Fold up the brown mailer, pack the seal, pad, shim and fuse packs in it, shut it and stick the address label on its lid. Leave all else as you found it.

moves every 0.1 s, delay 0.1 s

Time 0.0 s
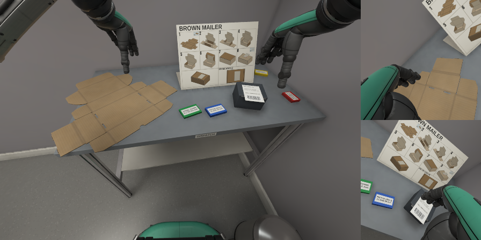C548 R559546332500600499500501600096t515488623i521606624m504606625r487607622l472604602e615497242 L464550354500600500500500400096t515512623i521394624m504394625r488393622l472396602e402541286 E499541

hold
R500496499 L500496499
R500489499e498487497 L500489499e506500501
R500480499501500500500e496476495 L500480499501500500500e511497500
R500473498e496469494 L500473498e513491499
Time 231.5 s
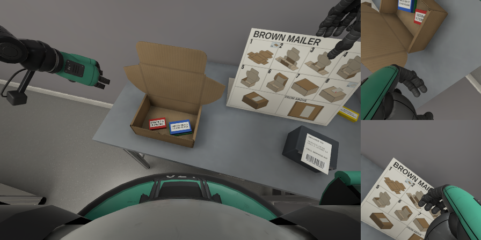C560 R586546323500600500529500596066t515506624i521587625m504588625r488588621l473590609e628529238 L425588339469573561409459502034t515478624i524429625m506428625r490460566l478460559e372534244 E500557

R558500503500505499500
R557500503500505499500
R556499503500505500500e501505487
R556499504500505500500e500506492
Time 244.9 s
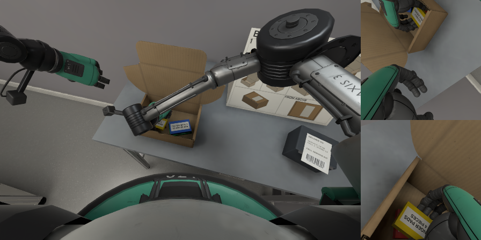C560 R478624318500600501526499596050t515512624i520577625m504576625r488575622l473573609e548540305 L425588339469573561409459502034t515478624i524429625m506428625r490460566l478460559e372534245 E500557

Rt500496500i500504500m500504500r500504500l500504500
Rt500497500i500504500m500504500r500504500l500504500
Rt501500500m500503500r500505500l500509500
Rt500502500m500502500l500507500
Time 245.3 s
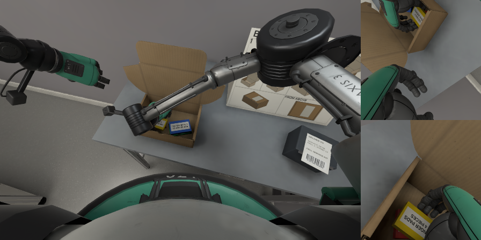C560 R478624318500600501526499596057t515509625i520581625m504580625r488580622l473578610e548540305 L425588339469573561409459502034t515478624i524429625m506428625r490460566l478460559e372534244 E500557

hold
hold
R500478500
R501457500
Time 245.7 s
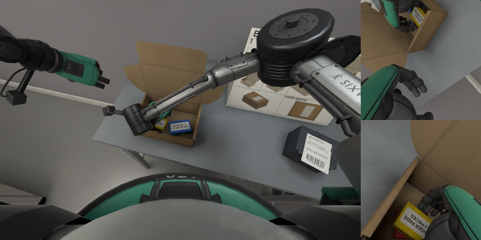C560 R478623318500600501526499596056t515511625i520582625m504582625r488582622l473584610e548540305 L425588339469573561409459502034t515478624i524429625m506428625r490460566l478460559e372534244 E500557

R501445500e511472502
R500446500e507471500
R500452500e505474499
R500462500
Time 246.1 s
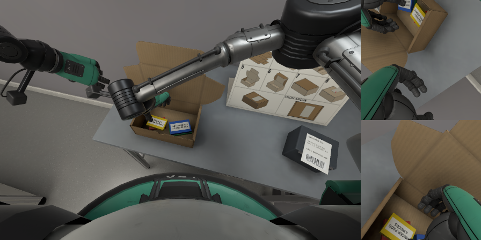C560 R478602318500600501526499596056t515511625i520582625m504582625r488582622l473584610e551530306 L425588339469573561409459502034t515478624i524429625m506428625r490460566l478460559e372535245 E500557

R501479499
R500492500
hold
hold
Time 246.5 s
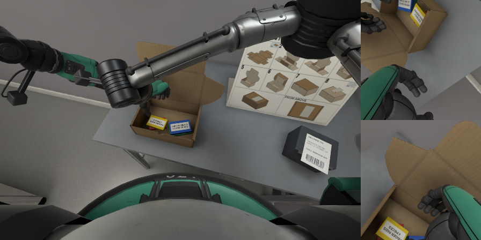C560 R478594318500600501526500596056t515511625i520582625m504582625r488582622l473584610e553525305 L425588339469573561409459502034t515478624i524429625m506428625r490460566l478460559e372534245 E500557

hold
B497503497
B492508493
B485513488
B480518483
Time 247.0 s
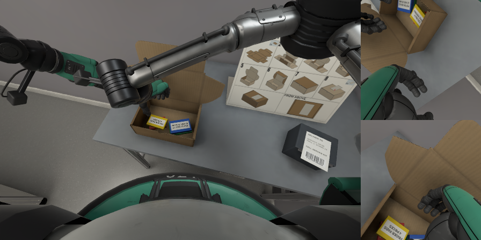C561 R478594318500600500526500596056t515511625i520582625m504582625r488582622l473584610e552525305 L425588339468573560409459502034t515478624i524429625m506428625r490460566l478460559e371534244 E500557

B475523478
B471528474
B468530472
B466532470
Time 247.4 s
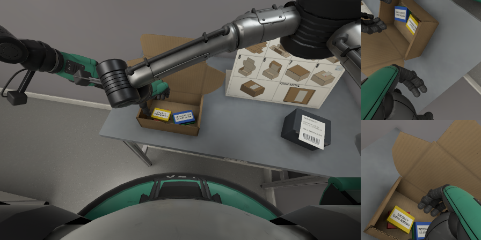C560 R478594318500600500526500596056t515511625i520582625m504582625r488582622l473584610e553525308 L425588339468573561409459502034t515478624i524429625m506428625r490460566l478460559e373534245 E500557

B465533469
B464534468
B465533470
B467531472
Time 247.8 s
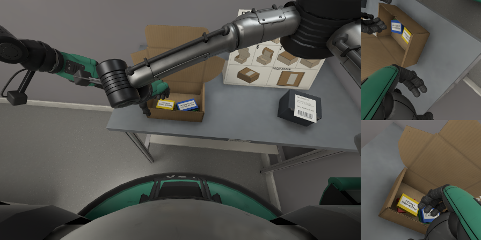C560 R478594318500600501526500596056t515511625i520582625m504582625r488582622l473584610e554525308 L425588339469573561409459502034t515478624i524429625m506428625r490460566l478460559e373534245 E500557

B471527475
B475523478
R502500502 B480519482
B486514487
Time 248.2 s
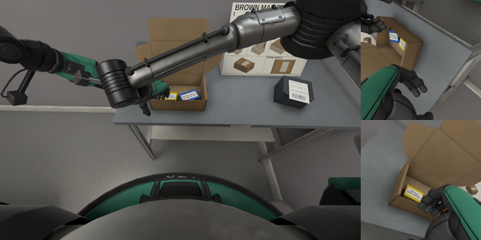C560 R478594318500600501526499596056t515511625i520582625m504582625r488582622l473584610e554525307 L425588339469573561409459502034t515478624i524429625m506428625r490460566l478460559e373534245 E500557

B492507493
hold
hold
hold
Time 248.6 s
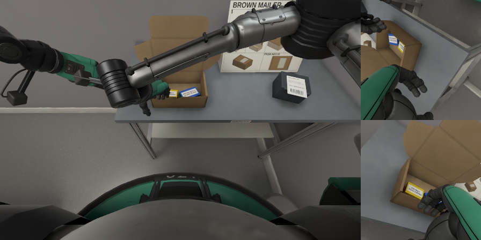C560 R478594318500600501526499596056t515511625i520582625m504582625r488582622l473584610e553525306 L425588339469573561409459502034t515478624i524429625m506428625r490460566l478460559e372534245 E500557

hold
hold
R508487514503498500500t500503500i501498500m500498500r500498500l500499500 L511503504495499495500
R517475530506496499500t500509500i501492500m500492500r500492500l500494500 L524507510490499490500
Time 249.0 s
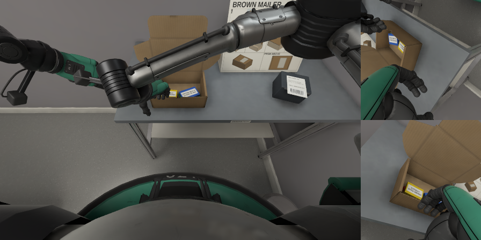C560 R478594319500600501526499597056t515511625i521582625m504582625r488582622l473584610e553525306 L425589339469573560409459502034t515478624i524429625m506428625r490460566l478460559e372534245 E500557

R523469539507495499500i500491500m500491500r500492500 L532509514487499487500
R523470538506495499500i500498500m500499500l500494500e529481494 L532510514487499487500
R522470537507495499500t500501500i500498500m500499500l500500499e528482493 L530509513487499487500
R520469536507495499500t500504500i500495500m500495500r500496500l500497500e528484492 L529509512487498487500
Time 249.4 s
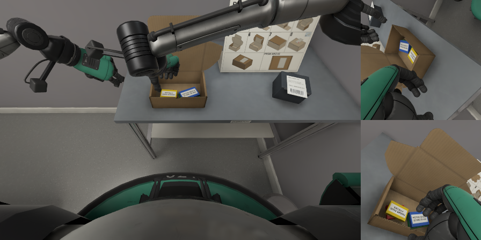C560 R487582334501600510519490598041t515520625i521575625m504576625r488574622l473577610e564519304 L438593344482588545403477507034t515478624i524429625m506428625r490460566l478460559e375542256 E500557

R520470536507495499500t500504500i500495500m500495500l500496500e526489492 L529510512487498487500
R521468537508495499500t500502500i500499500m500499500l500495500e524488491 L530510513488499488500
R522469537508495499500t500508498i500496499m500498499e523491491 L530510513488499488500
R522470537507495500500t500502500i500498500m500499500e523491490 L530510513488498487500
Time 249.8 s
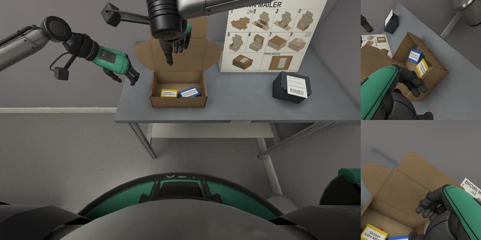C560 R496569350502598520512480597034t515523625i521571625m504571625r488571622l473573609e575513300 L451597348498596527400496507034t515478624i524429625m506428625r490460566l478460559e382549269 E500557

R521470537507495500500t500506499i500496500m500497500 L529511513487498487500
R521469537507495499500t500497500i500501500m500499500 L529511513487499487500
R521470536507495499500t500497500 L529511513488499487500
R520471534507495499500i500502500m500501500 L527510512489498488500
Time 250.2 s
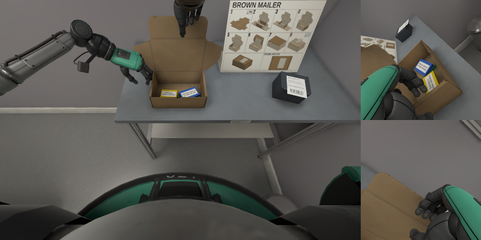C560 R505556366501596529504471596028t515526624i521568625m504569625r488570622l472572609e583510297 L464602353516598508401515504034t515478624i524429625m506428625r490460566l478460559e392556279 E500557

R514482522505497500500 L517506507493499493500
L507502502
R500499500
hold
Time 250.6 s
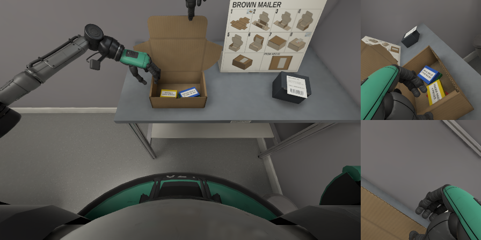C560 R510550373500594534501466594031t515524624i521569625m504570625r488570622l472572609e586510295 L470605355524597499403524501034t515478624i524429625m506428625r490460566l478460559e399560284 E500557

hold
hold
L500501501
hold
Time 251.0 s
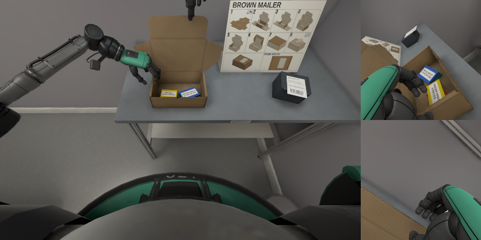C560 R510550373500594534501466594031t515524624i521569625m504570625r488570622l472572609e586510295 L470604355524597500403524501034t515478624i524429625m506428625r490460566l478460559e399560284 E500557

R500500499
hold
hold
hold
R500509503r500498500l500498500e498500501 L500512500
